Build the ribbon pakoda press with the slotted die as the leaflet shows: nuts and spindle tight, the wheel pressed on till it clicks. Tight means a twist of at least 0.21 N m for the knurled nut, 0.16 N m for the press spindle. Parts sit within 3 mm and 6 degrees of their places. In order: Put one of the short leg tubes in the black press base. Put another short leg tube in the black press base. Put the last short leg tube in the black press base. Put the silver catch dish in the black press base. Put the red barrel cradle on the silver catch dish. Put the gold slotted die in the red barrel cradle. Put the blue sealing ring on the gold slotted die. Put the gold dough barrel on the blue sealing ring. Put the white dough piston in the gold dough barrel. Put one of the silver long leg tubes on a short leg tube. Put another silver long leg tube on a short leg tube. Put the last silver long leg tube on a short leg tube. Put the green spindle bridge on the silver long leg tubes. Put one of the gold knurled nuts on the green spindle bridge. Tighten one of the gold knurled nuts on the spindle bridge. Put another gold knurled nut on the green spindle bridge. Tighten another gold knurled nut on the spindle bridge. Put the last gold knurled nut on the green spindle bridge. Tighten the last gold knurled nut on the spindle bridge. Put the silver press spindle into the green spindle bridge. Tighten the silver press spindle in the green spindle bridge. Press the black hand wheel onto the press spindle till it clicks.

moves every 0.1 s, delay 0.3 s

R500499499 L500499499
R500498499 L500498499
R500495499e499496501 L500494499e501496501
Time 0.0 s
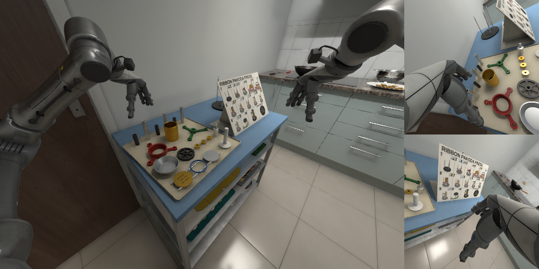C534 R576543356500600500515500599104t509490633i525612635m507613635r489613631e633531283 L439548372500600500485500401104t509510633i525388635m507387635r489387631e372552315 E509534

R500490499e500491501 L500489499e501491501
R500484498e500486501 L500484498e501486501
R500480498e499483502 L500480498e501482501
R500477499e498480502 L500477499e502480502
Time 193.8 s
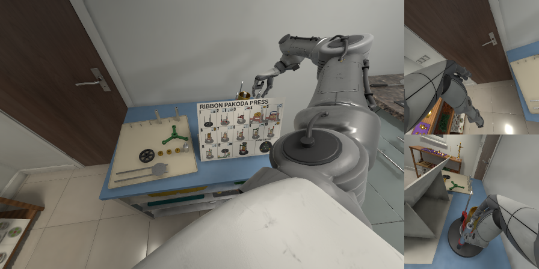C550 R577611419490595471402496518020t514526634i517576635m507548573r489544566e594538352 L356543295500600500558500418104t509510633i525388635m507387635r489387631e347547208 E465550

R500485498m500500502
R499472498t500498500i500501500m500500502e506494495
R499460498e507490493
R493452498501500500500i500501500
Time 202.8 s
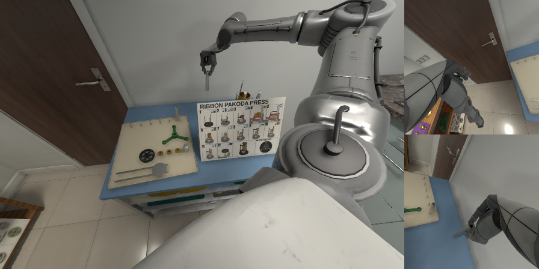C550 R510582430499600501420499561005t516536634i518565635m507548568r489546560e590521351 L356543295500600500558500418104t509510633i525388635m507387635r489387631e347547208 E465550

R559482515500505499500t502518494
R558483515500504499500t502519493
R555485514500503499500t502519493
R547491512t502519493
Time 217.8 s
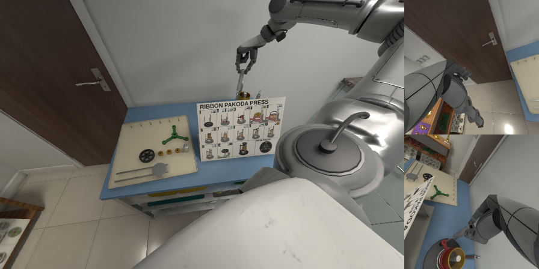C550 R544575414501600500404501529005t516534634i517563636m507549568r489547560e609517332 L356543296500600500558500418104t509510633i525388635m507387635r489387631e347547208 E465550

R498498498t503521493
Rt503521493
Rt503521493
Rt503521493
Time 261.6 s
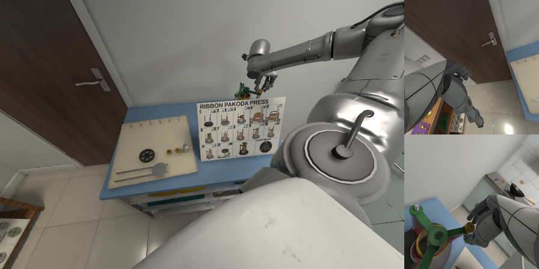C550 R577603418501600500579500561034t514525634i526576635m507576635r489543571e609520334 L356543296500600500558500418104t509510633i525388635m507387635r489387631e347546208 E465550

R501498498501445502500
R501497499501454502500
R501498499501463501500
R501498500501467501500
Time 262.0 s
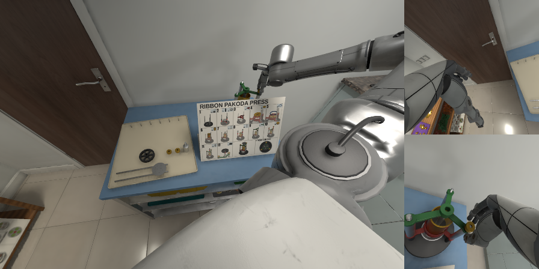C550 R577603418502600499507501600034t514525634i526576635m507576635r489543571e618519321 L356542296500600500558500418104t509510633i525388635m507387635r489387631e347547209 E465550

R502498500500469501500t500503500i500497500m500497500
R500498499500469500500t501505500i500495500m500495500
R499498498500468500500i500495500m500495500
R499498498500468500500t501504500i500495500m500495500
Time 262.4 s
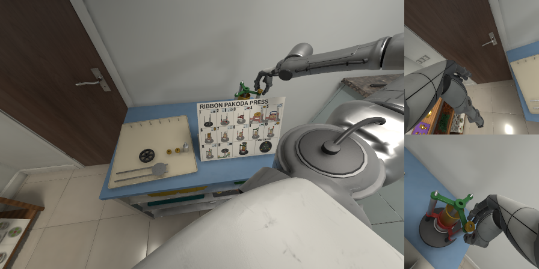C550 R577603418501600500453500588034t514525634i526576635m507576635r489543571e618519320 L356543296500600500558500418104t509510633i525388635m507387635r489387631e347547208 E465550

R500498499499463500500t501503500i500499500m500495500
R500498499499457500500t501503500m500495500
R499498499499451500500t501503500m500500499e462503546
R499498498499447499500t500501500
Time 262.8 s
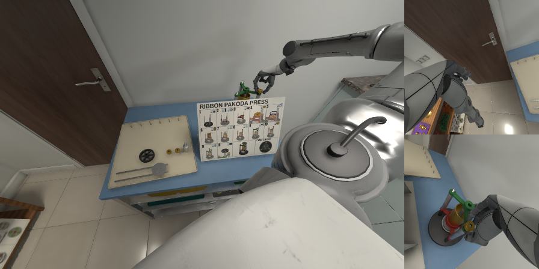C550 R577603418501600501418500557023t515531634i526571636m507570636r489543571e613519328 L356543296500600500558500418104t509510633i525388635m507387635r489387631e347547208 E465550

R499498497498465499500t500503499i499496499m500497499
R499499497498508500500t500507498i499494499m500493499r500501497
R501499497499541500500t501511497i499493498m500492498r500500497
R503498495499551500500t501512497m500496499r500500497
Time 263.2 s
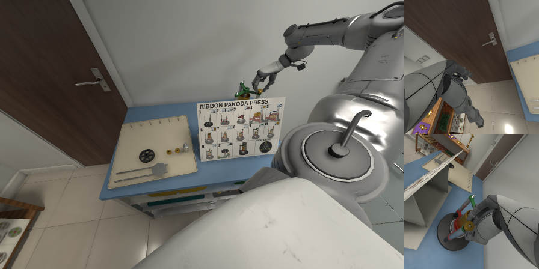C550 R577603418500600502400500491023t515531634i526572636m507569635r489543571e600521343 L356543296500600500558500418104t509510633i525388635m507387635r489387631e347547208 E465550

R502499495500549500500t501512497m500496498r500500497
R500499497501542500500t501510497i499493498m499494498r500500497
R499498497501536500500t500509498r500500497
R499498497501533500500t500509498r500501497
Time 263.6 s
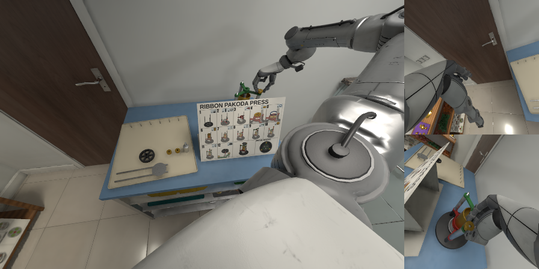C550 R577603418501600500410501543019t516533634i526570635m507567635r489543568e613519329 L356542295500600500558500418104t509510633i525388635m507387635r489387631e347547208 E465550

R499498497501531501500t500510498r500501497
R498498497501531501500t500510497r500501497
R498498497501531500500t500510497r500501497
R498498498502531500500t500510497
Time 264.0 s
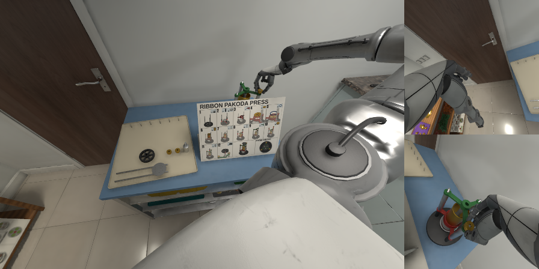C550 R577603418501600499444501583019t516533634i526570635m506566635r489544564e618518320 L356543296500600500558500418104t509510633i525388635m507387635r489387631e347547208 E465550

R498498498501538500500t500510497r500501499
R498498498501548500500t500510497r500501499
R498498499501554500500t500510498
R498498500501556500500t500510498
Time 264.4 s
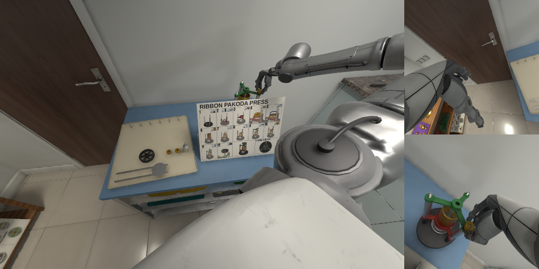C550 R577603418500600499488501599019t516533634i526570635m506566635r489545561e618518320 L356543296500600500558500418104t509510633i525388635m507387635r489387631e347547208 E465550

R498498500501557499500t500511497i499494499
R498498500501557499500t500511497i499495499e467506542
R498497500500558499500t500512497
R499497501500557498500t500511497
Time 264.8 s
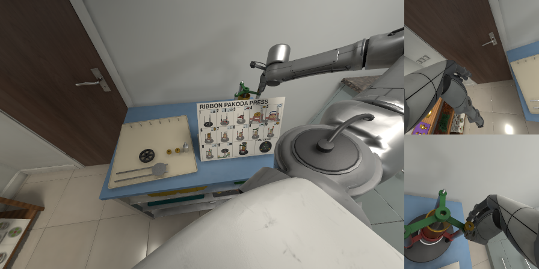C550 R577603418498600500562501579019t516532634i526569635m506565635r489546560e611520332 L356543296500600500558500418104t509510633i525388635m507387635r489387631e347547209 E465550

R499498501499557498500t500512497e457503538
R500497501499557499500t500510497m501496498
R500497501500548499500t500504499i500498499m500498499
R500497500500536498500t500499500i500500499m499500500
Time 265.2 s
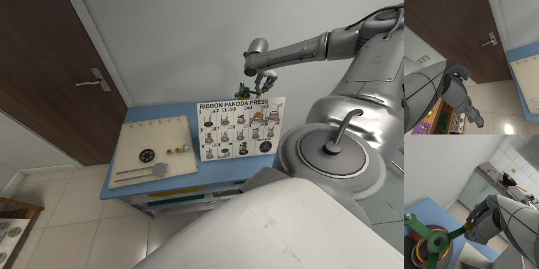C550 R577603418499600501600501506019t516532634i526569635m506565635r489546560e596522347 L356543296500600500558500418104t509510633i525388635m507387635r489387631e347546208 E465550

R501497500500528499500i500501500m499500500e478503514
R501498500500526499500t500499500
R500498500500522499500t500499500i500501501m500501500e476496512
R500498499500513499500t500499500i500502500m500501499
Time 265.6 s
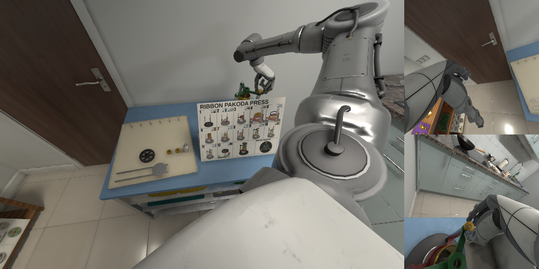C550 R577603418499600500584501446021t515531634i526570635m506567636r489546560e586524354 L356543296500600500558500418104t509510633i525388635m507387635r489387631e347547208 E465550

Rt499495500i500505500m501506499r500499502
Ri500505500m501508499r500499506
Rt499497500r500499506
Rm500503500r500499506
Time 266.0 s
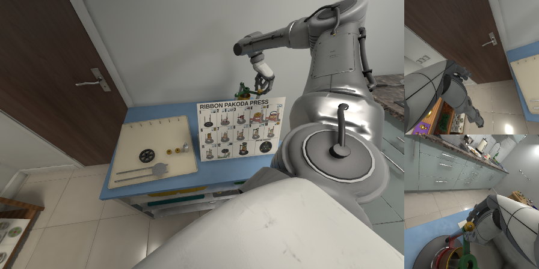C550 R577603418500600501567501426025t515529634i526571636m506570636r489546560e581522357 L356543295500600500558500418104t509510633i525388635m507387635r489387631e347547208 E465550

R500499499500499500500r500499505
R500499499500483500500m500499500r500499505
R500499498500460500500
R501498497500446500500e529490479
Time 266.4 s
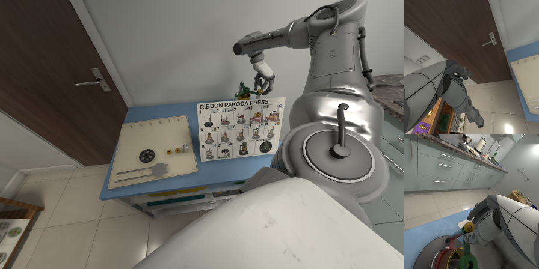C550 R577603418500600501567500426035t514525634i526576636m506577635r489544567e581522357 L356543295500600500558500418104t509510633i525388635m507387635r489387631e347547208 E465550

R501497497500442500500
R500498498501441500500
R500499498501441501500
R500500498501441501500
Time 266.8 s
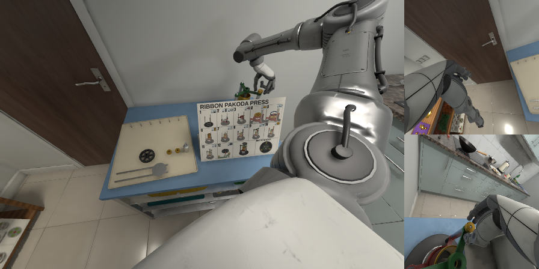C550 R577603418500600500597500477034t514526635i526576636m506576635r489544571e593519349 L356543295500600500558500418104t509510633i525388635m507387635r489387631e347546208 E465550

R500499498501442501500
R500498498501442501500
R501498498501441501500
R501498498501444501500
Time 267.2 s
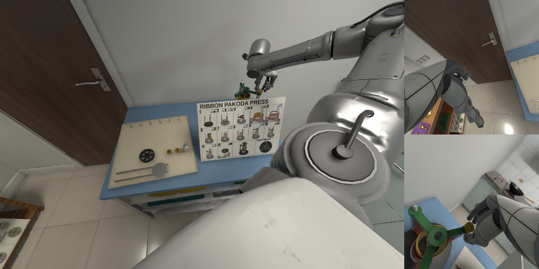C550 R577603418500600499580500560034t514526635i526576636m507576635r489544571e609520334 L356542296500600500558500418104t509510633i525388635m507387635r489387631e347546208 E465550

R501498499501449502500
R502498500501454502500
R502498500501461501500
R502497500501466501500
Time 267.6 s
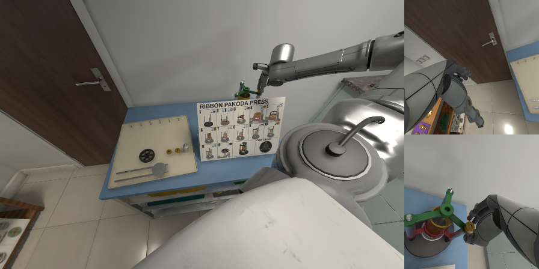C550 R577603418501600499509501600034t514526635i526576636m507576635r489544571e618519321 L356542296500600500558500418104t509510633i525388635m507387635r489387631e347547209 E465550

R501498499500468501500t500502500i500499500
R500498499500467501500t501505500i500495500m500497500
R500498499500466500500t501506500i500494500m500495500
R499497499499466500500t501506500i500494500
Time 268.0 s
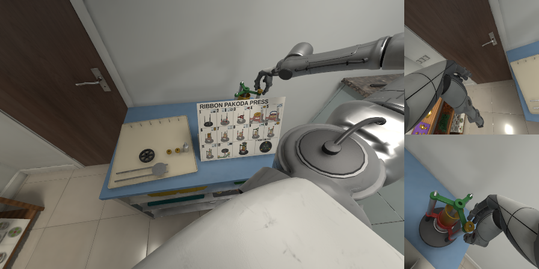C550 R577603418501600500454501589034t514526635i526576636m507576635r489544571e618519320 L356543296500600500558500418104t509510633i525388635m507387635r489387631e347547208 E465550

R499498499499464500500t501505500i500499500m500495500
R499498499499456500500t501505500m500495500
R499497499499449500500t500502500e459503549
R499497499499445500500t500503499i499495499m500500499
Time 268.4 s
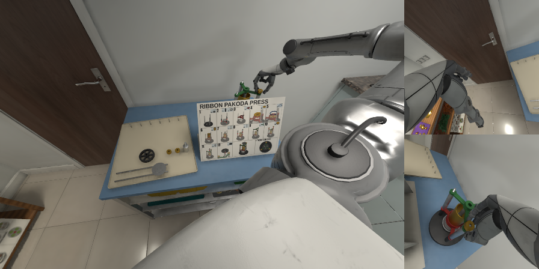C550 R577603418501600500417501556023t515532635i526571636m506571635r489544571e613519329 L356542296500600500558500418104t509510633i525388635m507387635r489387631e347547208 E465550

R499497499499450500500t501507497i499493498m500498498r500500498e458519544
R499499497498489500500t501512496i499491498m500496498r500500497
R501500497498533500500t501513496r500500497
R502498496499553500500t501511498i499494499m500498500r500500497
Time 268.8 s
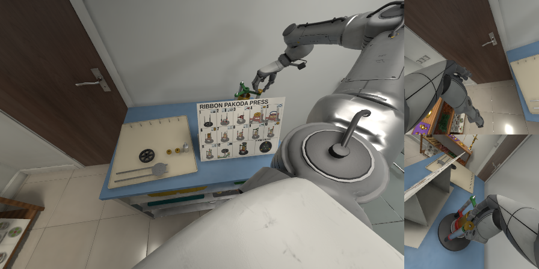C550 R577603418500600502401500485022t516533635i526571636m506569635r489544571e597523346 L356543296500600500558500418104t509510633i525388635m507387635r489387631e347547208 E465550

R502499496500556500500t501512497m500498499r500500497
R500499497500549500500t501511497i499493498m500497499r500500497
R499499497501539500500t501511497m500496498r500500497
R499499498501535500500t501510497r500501497
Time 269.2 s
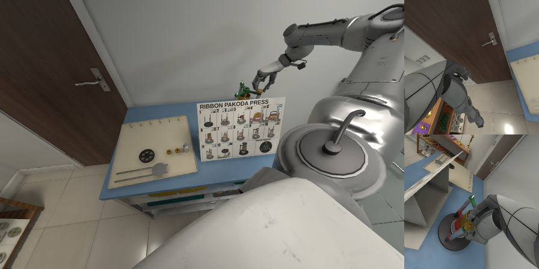C550 R577603418501600499404501528019t516534634i526571636m506569635r489544567e610520332 L356542295500600500558500418104t509510633i525388635m507387635r489387631e347546208 E465550

R499499498501534500500t501511497i498493498r500501497
R499499498501532500500t501511497r500501497
R499499498501532500500t501511497m500497499r500501498
R499499498502532500500t501511497r500501498
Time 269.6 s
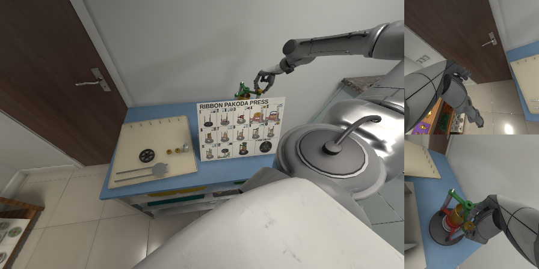C550 R578603418501600499436502576019t516534634i527570636m506568634r489544563e617518322 L356543296500600500558500418104t509510633i525388635m507387635r489387631e347547208 E465550

R499499499502536500500t501511497r500502499
R498499499501542500500t501511497
R498499499501548500500t501511497
R499499500501553500500t501511497
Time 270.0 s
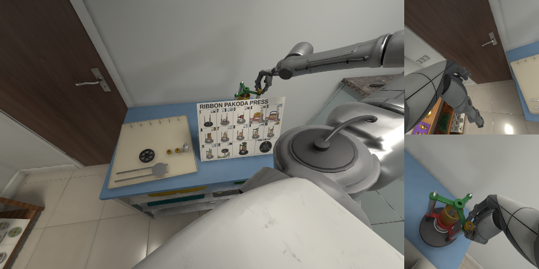C550 R577603418500600499478501598019t516534634i526571636m506568634r489546561e618517320 L356543296500600500558500418104t509510633i525388635m507387635r489387631e347547208 E465550

R499499500501557499500t501511497
R499499501500559499500t501511497
R500499501500559499500t501512497e465508544
R500499501499559498500t501512497
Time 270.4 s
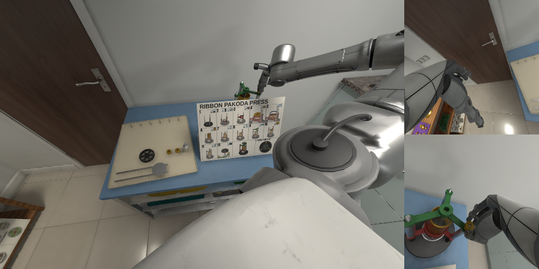C550 R577603418499600500548501588019t516534634i526570636m506568634r489547560e613520329 L356543296500600500558500418104t509510633i525388635m507387635r489387631e347547209 E465550

R500498500499559498500t501512497
R501499500499559498500t501512497i499495499e457505537
R501499500499555498500t501508498i499496500m500499500
R501498500499542498500t500502500i500499500
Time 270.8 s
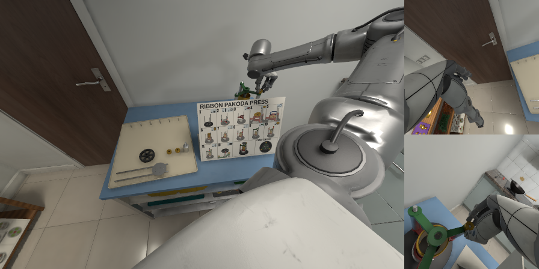C550 R577603418498600500598502520019t516533634i526570635m506567634r489547560e600523345 L356543296500600500558500418104t509510633i525388635m507387635r489387631e347547209 E465550

R501499499499529499500t500499500i500500499m500500499
R502499499500524499500m500501500
R501499499500523499500t500499500i500501500
R500499499499521499500i500502500m500502500e476496512
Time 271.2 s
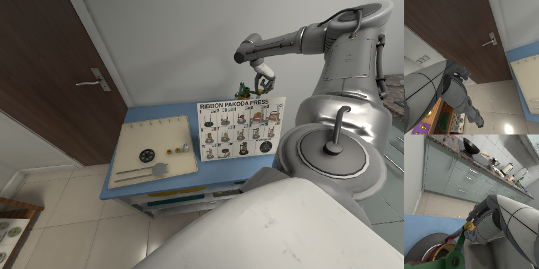C550 R577603418499600500588501452021t515532635i526570636m506568635r489547560e588525354 L356543295500600500558500418104t509510633i525388635m507387635r489387631e347546208 E465550

R500499499500513500500t500498499i500505500m500504500e479490509
Rt499495499i500505500m500506500r500498504
Rt499495499m500505501r500497507
R501498498t500497500r500497507
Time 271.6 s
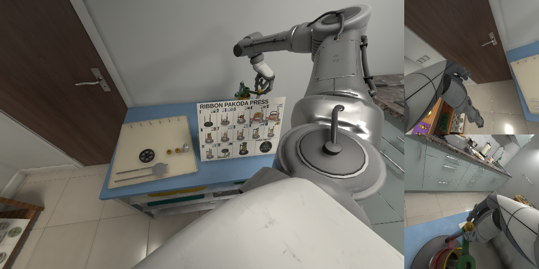C550 R577603418500600500568500427025t515530635i526571635m506569634r489547560e581523357 L356542295500600500558500418104t509510633i525388635m507387635r489387631e347546208 E465550

Rr500499506
Rr500499504
R499499499500488499500r500500503
R500499499500466499500
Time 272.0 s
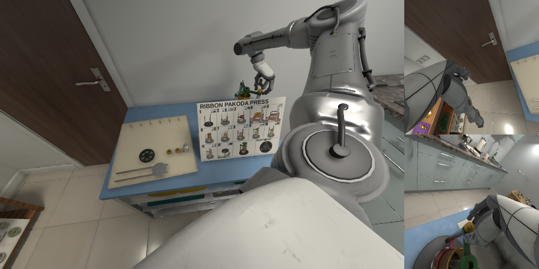C550 R577603418500600500567500426034t514525634i526576635m506575635r489544567e581522357 L356542295500600500558500418104t509510633i525388635m507387635r489387631e347546208 E465550

R501498498500450500500r500500501
R501498497500444501500m501501500
R500498497500443500500
R500499498500443500500e535496471
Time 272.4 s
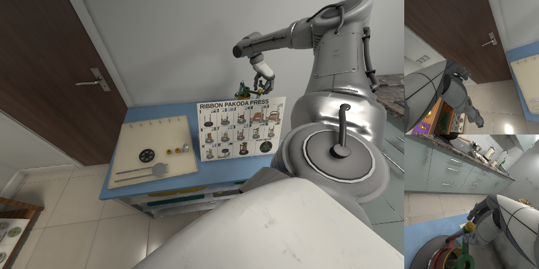C550 R577603418500600500587499451034t514525634i526576635m506575635r489544571e588521352 L356542295500600500558500418104t509510633i525388635m507387635r489387631e347546208 E465550

R499499499500444501500
R499499498500444501500
R501499497501444501500
R501499498501443502500
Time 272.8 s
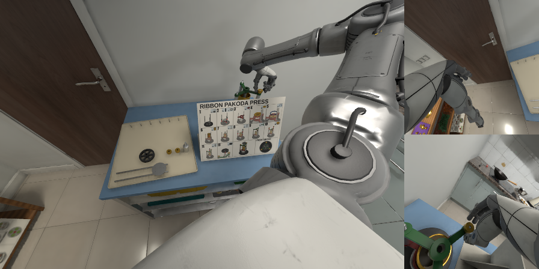C550 R577603418501600499595500533034t514525634i526576635m507576635r489543571e603519340 L356542296500600500558500418104t509510633i525388635m507387635r489387631e347546208 E465550

R501499498501443502500t501504500i500497500m500497500
R501498498501444501500t501505500i500495500m500495500
R501498498501449501500
R502498499500459502500t501504500i500495500m500495500
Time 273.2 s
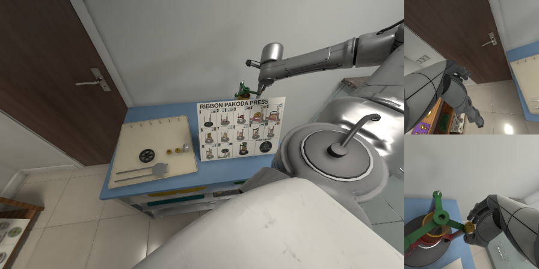C550 R577603418501600498539501592034t514525634i526576635m507576635r489543571e616520325 L356542296500600500558500418104t509510633i525388635m507387635r489387631e347547208 E465550

R502497500500465502500t501504500i500495500m500495500
R502498499500468501500i499500500m500495500
R501498499501469501500t500499500i499498500m500499500
R500498498500468500500t500504499i499496499m500498499
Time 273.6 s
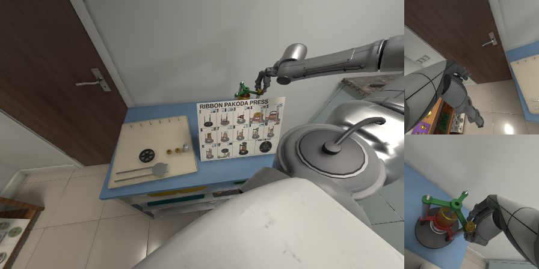C550 R577603418501600499471502596023t515531634i526571636m507570635r489543571e619519320 L356543296500600500558500418104t509510633i525388635m507387635r489387631e347547208 E465550

R499498498500468500500t501508498i499493498m499497498r500500497
Rt501511497i499491498m499495498
R499498498499507500500t501510497m500495498r500500497
R500498497499525500500t501511497r500500497
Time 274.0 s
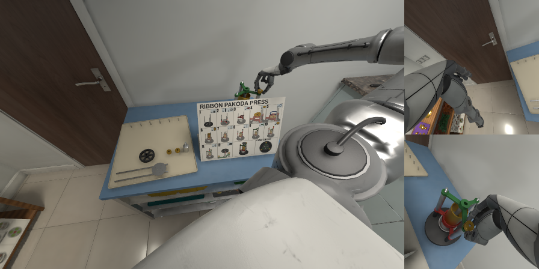C550 R577603418501600500431501572022t516532634i526571636m507569636r489543571e616519324 L356543296500600500558500418104t509510633i525388635m507387635r489387631e347547208 E465550

R500498497501531500500t501511497r500500497
R499498497501532500500t500510498r500500497
R498498498501532500500t500510497r500501497
R497498498501533500500t500510497r500501497e502504499
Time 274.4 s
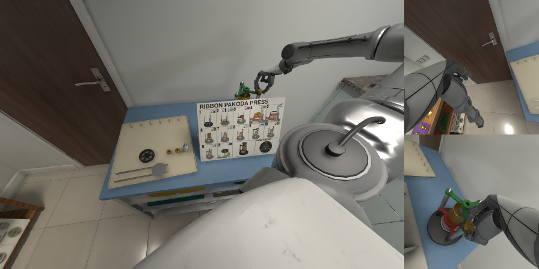C550 R578603418501600499441502581020t516533634i526570636m507568635r489543567e618518321 L356543295500600500558500418104t509510633i525388635m507387635r489387631e347546208 E465550

R497498498502537500500t500510497r500501497
R498498499502545500500t500510497r500501497
R498498499501552500500t501511497
R498498499501555500500t501511497r500501499
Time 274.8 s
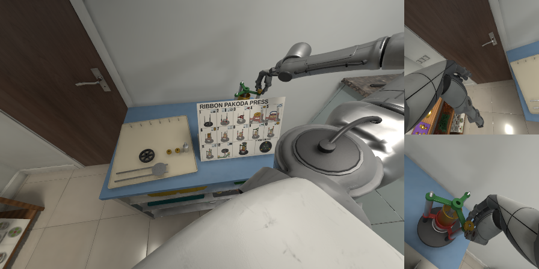C550 R577603418501600498486502599020t516533634i526570636m507568635r489544563e619519320 L356543296500600500558500418104t509510633i525388635m507387635r489387631e347547208 E465550

R498498500501556499500t501511497r500502499
R498498500501557498500t501511497m500497499
R498498501501557498500t501512497
R499498501500557499500t501512497e459503541
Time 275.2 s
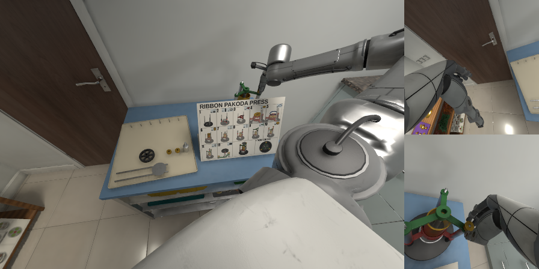C550 R577603418499600499558501581020t515532634i526569636m507567635r489546561e611520331 L356543296500600500558500418104t509510633i525388635m507387635r489387631e347547209 E465550

R500498500500557499500t501512497i499495498
R500498501500556498500t501513497e456501534
R500498501500556498500t500507498i499497499m500499499
R500497500500557499500t500501500i500500501m500499500
